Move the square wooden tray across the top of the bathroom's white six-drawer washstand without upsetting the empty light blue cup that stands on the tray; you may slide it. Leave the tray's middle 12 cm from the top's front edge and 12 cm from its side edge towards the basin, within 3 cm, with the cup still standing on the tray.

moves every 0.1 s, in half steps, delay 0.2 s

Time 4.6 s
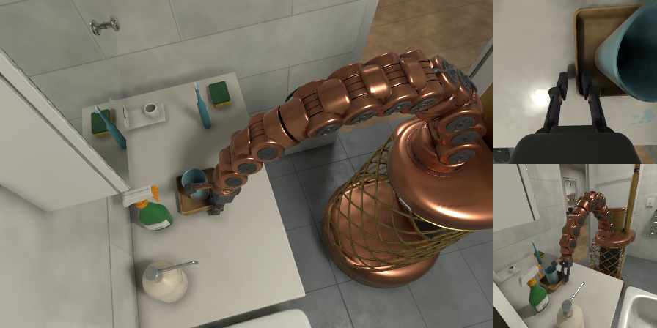C562 R459733342465593491476500597019e526635354

hold
hold
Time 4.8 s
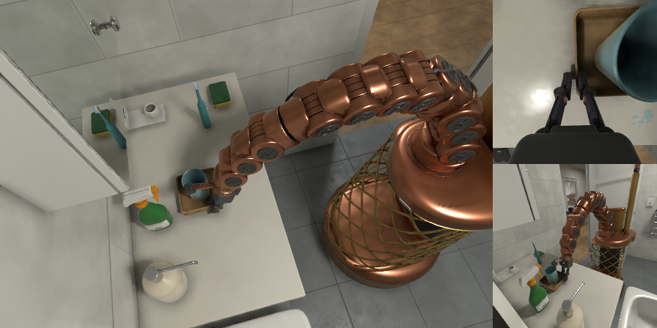C562 R459733342465593491476500597004e526635354

hold
hold
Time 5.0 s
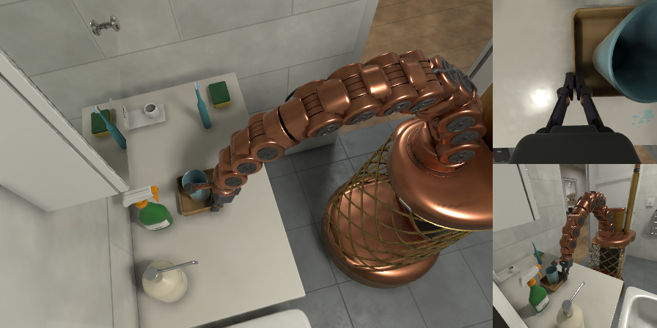C562 R459733342465593491476500597004e526635354

R503500495
R510502488
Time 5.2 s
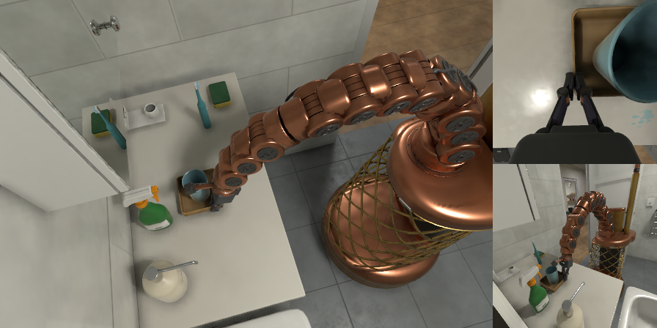C562 R459733342465593491476500597003e526635354

R520502475
R529502462
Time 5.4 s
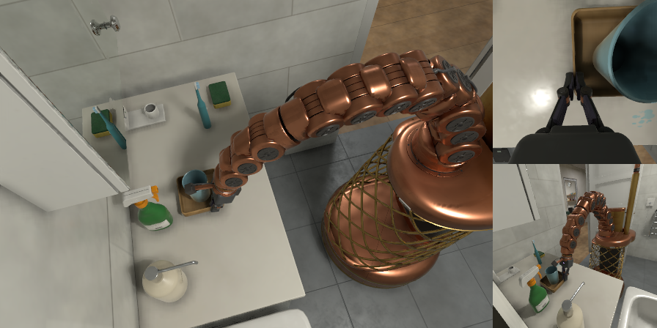C562 R460733341465593491476500597003e527635353

R539502446
R548504436e540496440
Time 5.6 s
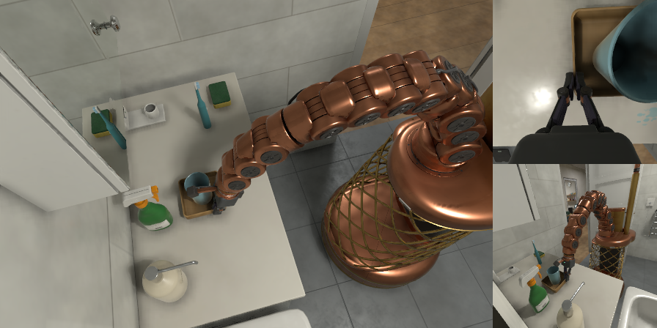C562 R463733338465593491476500597003e529634349

R554504430e546498435
R554502430
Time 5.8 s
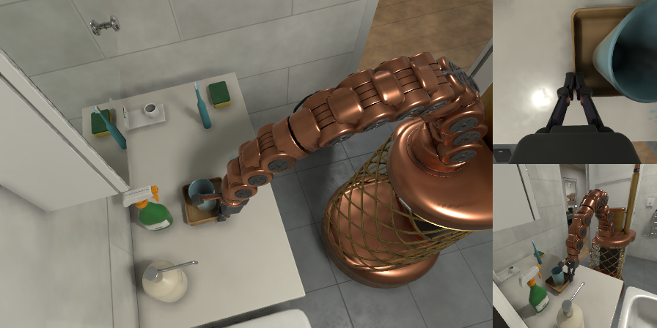C562 R468733331465593491476500597003e533633343

R552502429
R552502429
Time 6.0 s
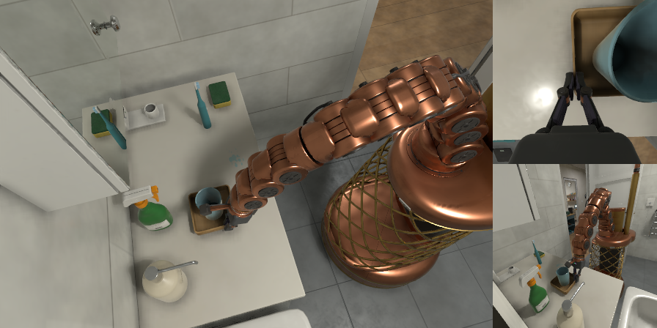C562 R473733324465593491476500597003e538633337

R553502432
R551502431
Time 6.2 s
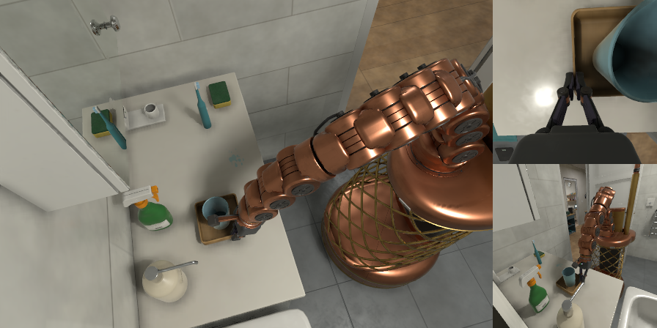C562 R479733317465593491476500597003e543632331

R552502429
R550500428
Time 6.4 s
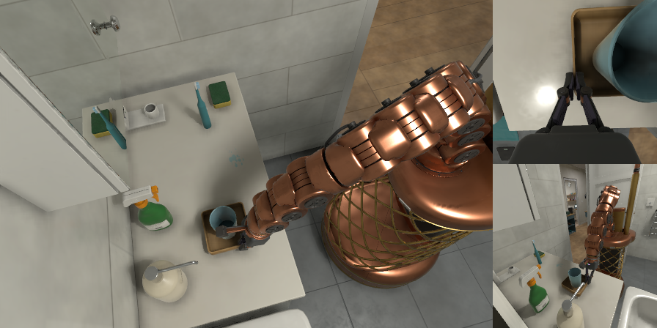C562 R484733309465593491476500597003e548632325

R547500433
R540500440
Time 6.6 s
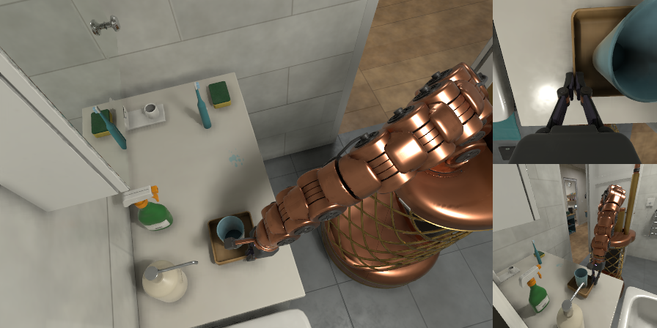C562 R490733302465593491476500597003e553633319

R534500450
R527500460
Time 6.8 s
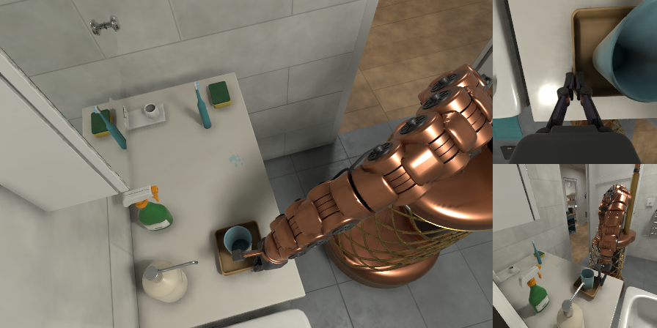C562 R494733295465593491476500597003e557633314

R522502473
R515502484
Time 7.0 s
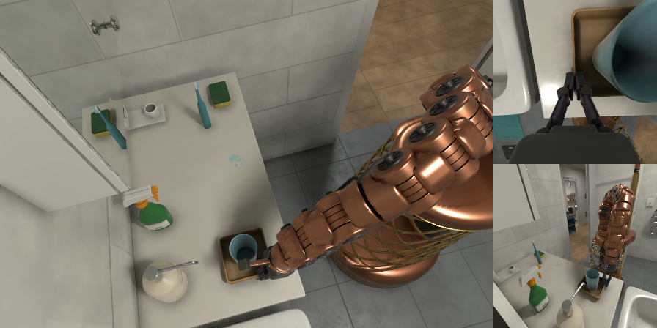C562 R497733291465593491476500597003e560634311

R508502491
R503502495
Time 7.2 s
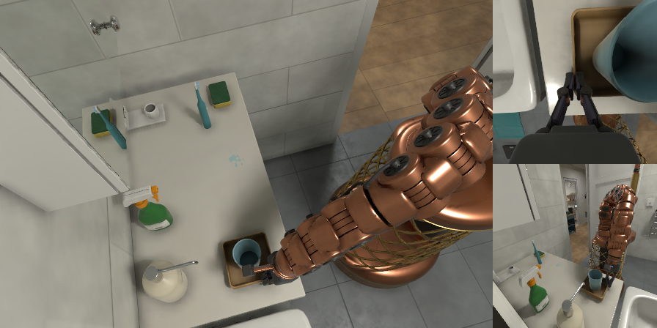C562 R498733289465593491476500597003e562634310

hold
hold
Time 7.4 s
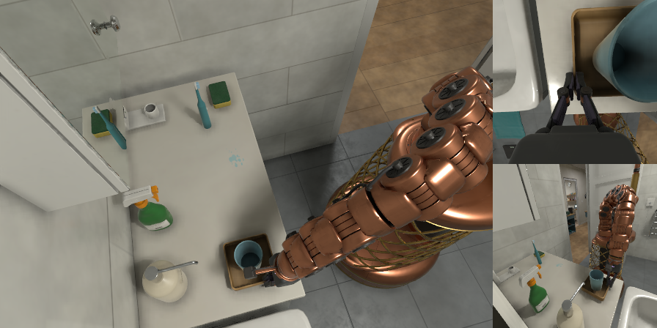C562 R499733289465593491476500597003e562634310

R500502500500500500520
hold
hold
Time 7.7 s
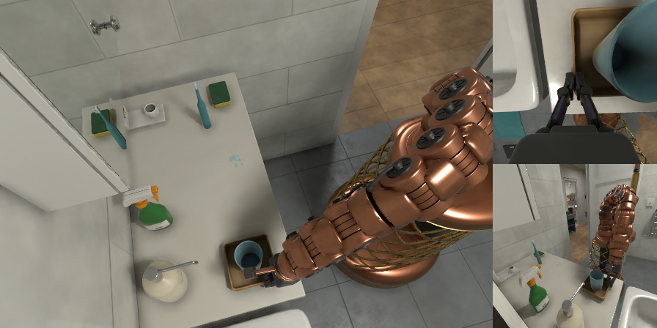C562 R499733288465593491476500597003e563634310

hold
hold
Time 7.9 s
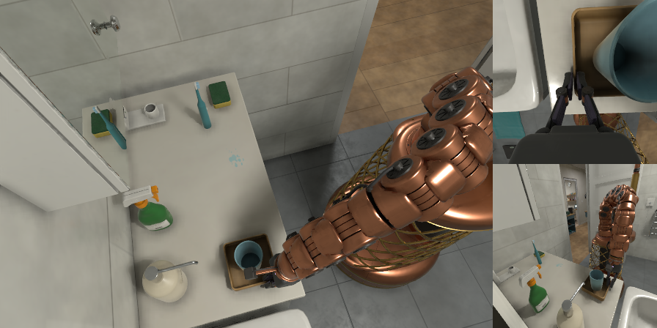C562 R499734288465593491476500597014e563634310

hold
R503490502
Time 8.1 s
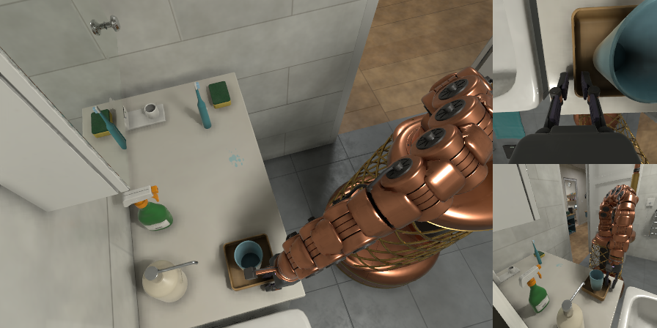C562 R499734288465593491476500597026e562634310

R512472503
R520448506
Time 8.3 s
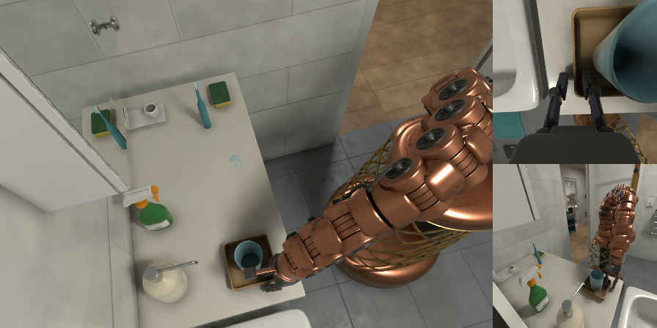C562 R499734288465593491476500597026e563634310

R526430504
R531418508
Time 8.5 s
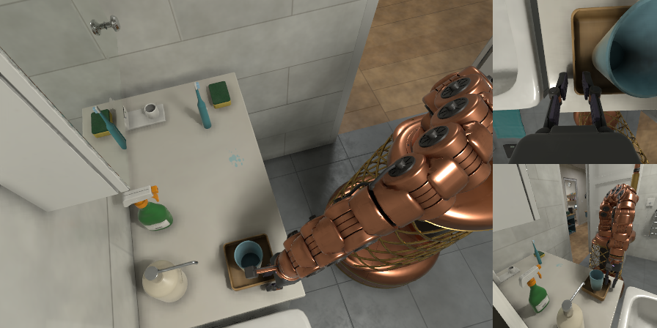C562 R501730289465593491476500597026e566630311

R535412508
R539412510501500498500
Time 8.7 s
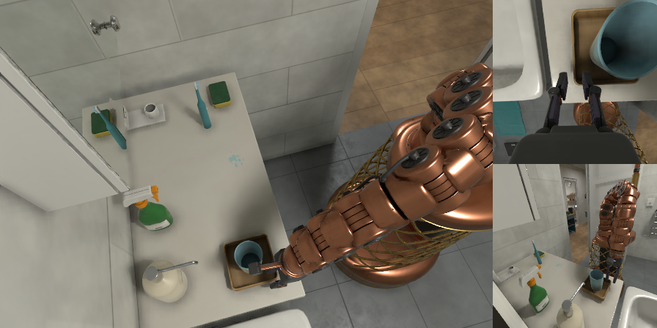C562 R504722290465593491476500597026e571624312

R540424508
R533436507e551464509
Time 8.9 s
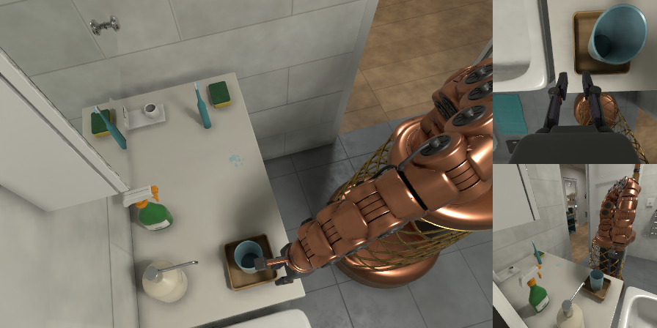C562 R508713291465593490476501597026e577617314

R529452507
R520468506
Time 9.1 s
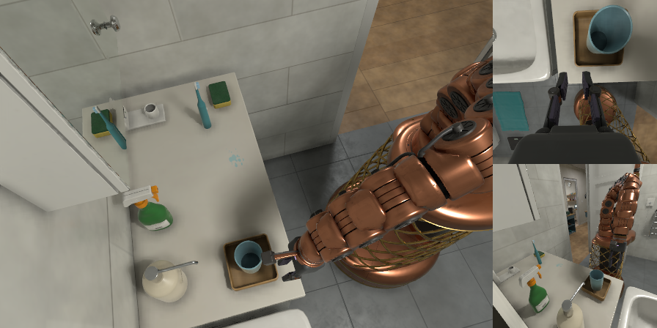C562 R512705291465593490476501597026e582613315

hold
hold
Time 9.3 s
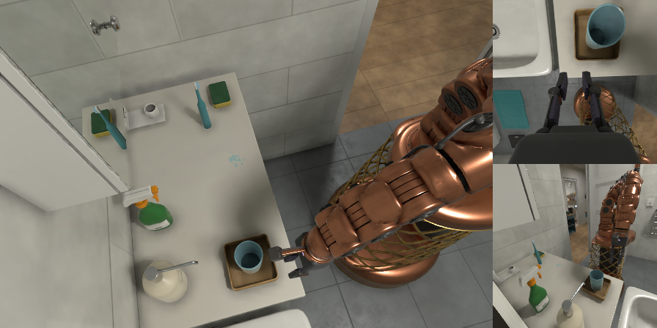C562 R515701292465593491476501597026e585611316

hold
hold
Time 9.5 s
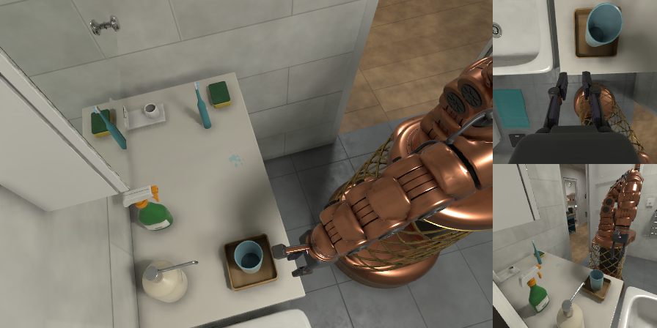C562 R515700292465593491476500597026e586611316

hold
hold
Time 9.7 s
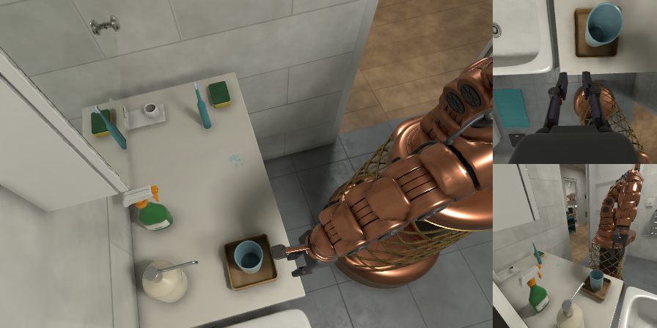C562 R515700292465593491476500597026e585611316

hold
hold
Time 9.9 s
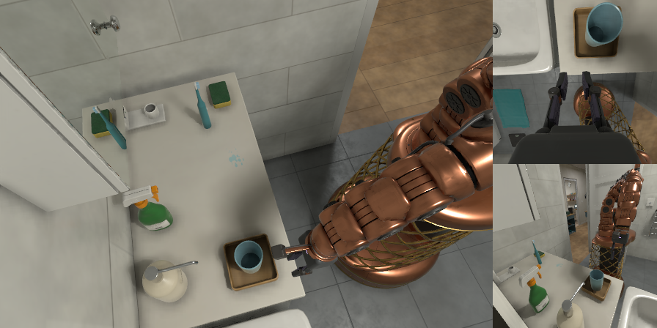C562 R515700292465593491476500597026e585611316

hold
hold
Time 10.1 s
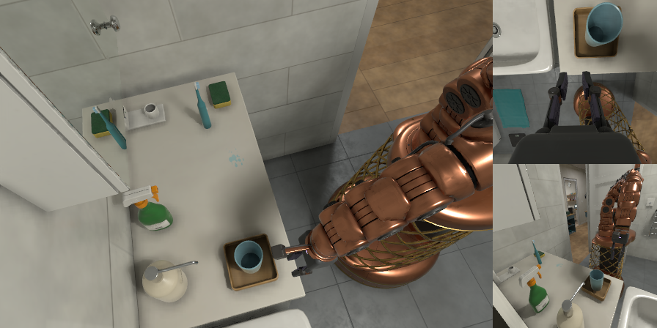C562 R515700292465593491476500597026e585611316

hold
hold
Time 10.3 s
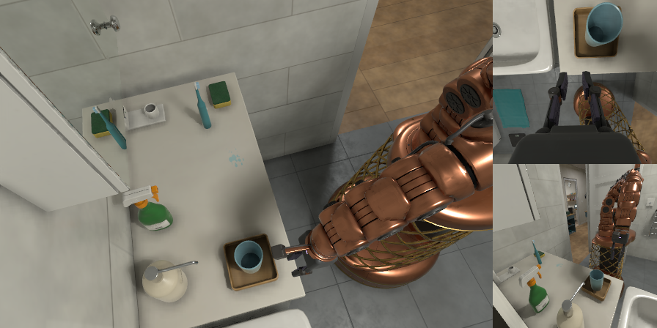C562 R515700292465593491476500597026e585611316

done
